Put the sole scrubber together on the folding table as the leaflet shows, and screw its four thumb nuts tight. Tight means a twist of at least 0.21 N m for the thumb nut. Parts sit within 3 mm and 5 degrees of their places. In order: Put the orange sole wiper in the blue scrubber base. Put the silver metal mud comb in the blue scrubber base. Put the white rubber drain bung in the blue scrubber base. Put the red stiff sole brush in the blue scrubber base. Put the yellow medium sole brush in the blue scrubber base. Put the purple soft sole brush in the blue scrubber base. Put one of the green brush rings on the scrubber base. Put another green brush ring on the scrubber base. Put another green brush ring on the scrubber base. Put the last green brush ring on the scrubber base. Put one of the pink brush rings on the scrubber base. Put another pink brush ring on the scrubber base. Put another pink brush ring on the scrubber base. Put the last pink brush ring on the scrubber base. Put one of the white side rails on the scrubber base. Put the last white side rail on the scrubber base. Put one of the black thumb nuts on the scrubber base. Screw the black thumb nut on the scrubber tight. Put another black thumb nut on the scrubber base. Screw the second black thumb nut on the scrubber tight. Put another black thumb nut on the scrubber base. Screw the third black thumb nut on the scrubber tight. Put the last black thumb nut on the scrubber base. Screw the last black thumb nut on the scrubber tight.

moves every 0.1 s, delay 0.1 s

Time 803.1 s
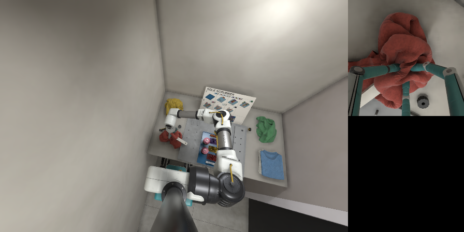C566 R491802341500600501520499598020t500482699i513508699m486508699e570687326

R500486499
R500478499t500501500m501500500
R502472498i499500500
R507470493500503500500
R514471488500506500500t500501500
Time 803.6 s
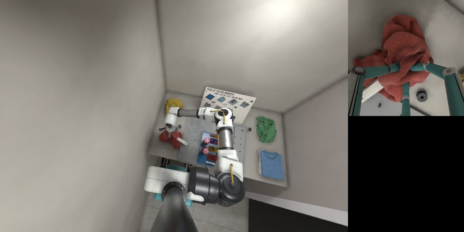C566 R492794340500600501521499598020t500483699i513508699m486509700e573682327

R522476482500509500500i500499500
R526481478499511499500
R526485477499511499500t500501500m501499500
R524488479499510500500i499500500
R521490482500509500500
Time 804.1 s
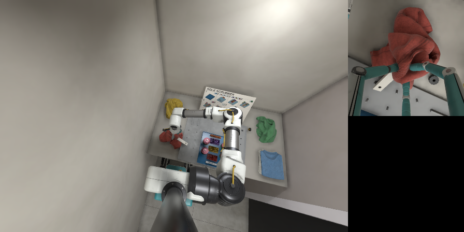C566 R502786333500600501534499594019t500483700i513507699m486508700e584677325

R518492485500507500500
R514493488500506499500t500501500
R510495491499504499500
R505497494
R502498496i499499500m501499500
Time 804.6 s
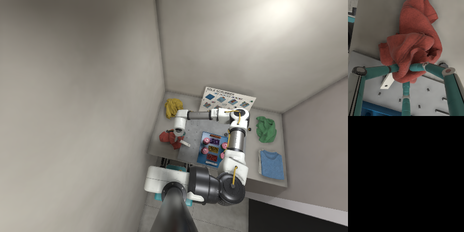C566 R507784329500600501541499591018t500484700i513507699m486508700e589676323

hold
hold
Rt500501500
Ri499500500
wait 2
Rt500501500m501499500
hold
Rm502499499
Rt500502499i498499500
hold
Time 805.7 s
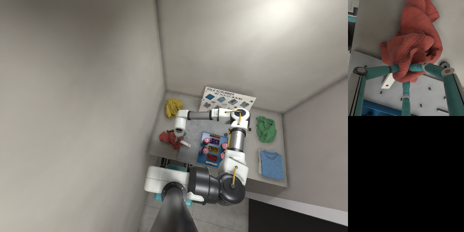C566 R508784328500600500541500591016t500485700i512507699m488508699e590676323

Rm501499500
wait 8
R495501502501499500500
R492504505501498500500
R487507509500496500500
R483510512500494500500
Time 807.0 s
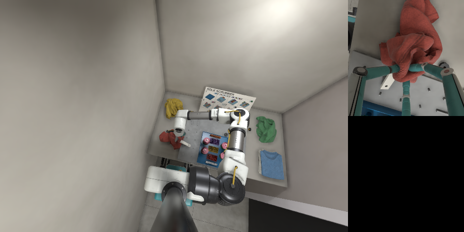C566 R506785329500600501540499592015t500486699i511506700m488508700e588677323

R480513515500493500500
R477516516500492500500
R477518516501492500500
R477520515501492500500
R479521513501492500500
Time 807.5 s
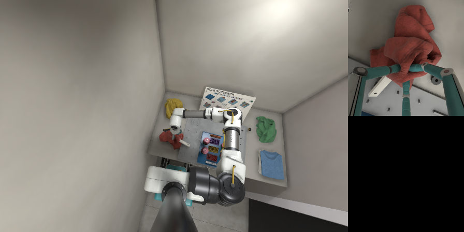C566 R500790335500600500532500595014t500486699i511506700m488507700e581680325

R483521511500493500500
R486518509500494500500
R489515506500495500500
R491511505501496501500
R493508504
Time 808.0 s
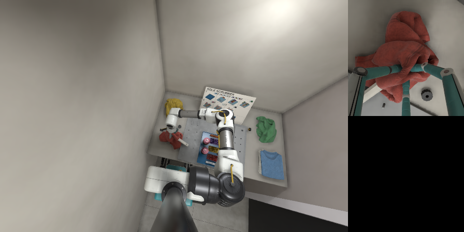C566 R493799340500600500522500598014t500486699i511506700m488507700e571686326

hold
hold
hold
hold
hold
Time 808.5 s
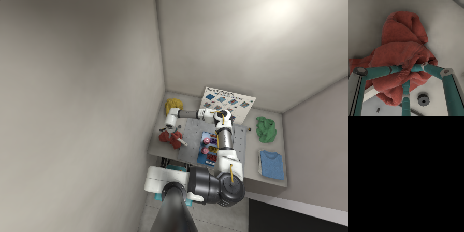C566 R492801341499600501520499598014t500486699i511506700m488507700e571686326

Rt500485501i513508500m486507500
hold
Rt500485500i514508500m486508500
Rt500488500i513507500m489507500
hold
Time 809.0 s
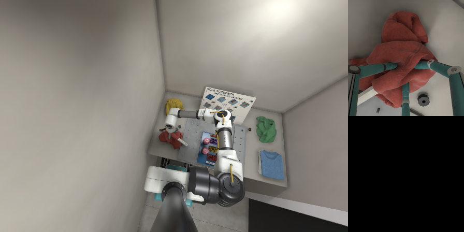C566 R492801341499600501520499598043t500471700i523514699m475514700e571686326

Rt500494500
hold
hold
hold
hold
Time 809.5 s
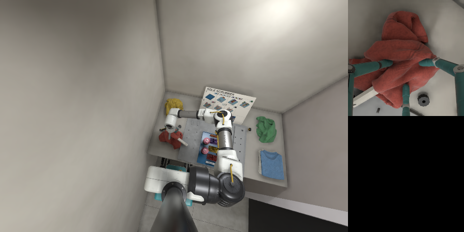C566 R492801341499600501520499598062t500462700i532518699m468519700e571686326

hold
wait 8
R499494499
R498487499
R499478499
R501472498500500499500
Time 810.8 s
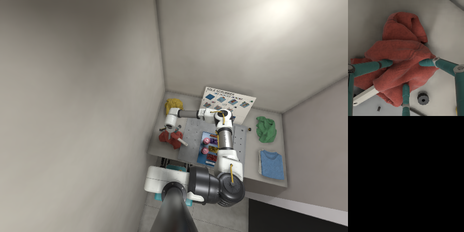C566 R491798340499600501520499598062t500462700i532519699m468519700e572685326

R507469495500502499500
R513471490500505499500
R521478485500509500500
R527486481499511500500
R531492479499513500500
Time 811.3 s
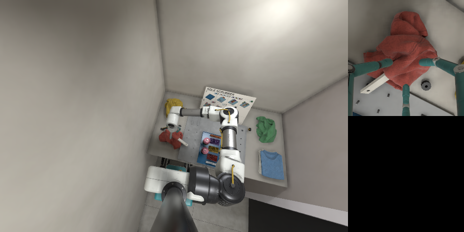C566 R498788337500600501528499596062t500462700i532519699m468519700e580678326

R532495479499513500500
R530499480500513500500
R527501482500513499500
R522504485500512499500
R518506488500510499500
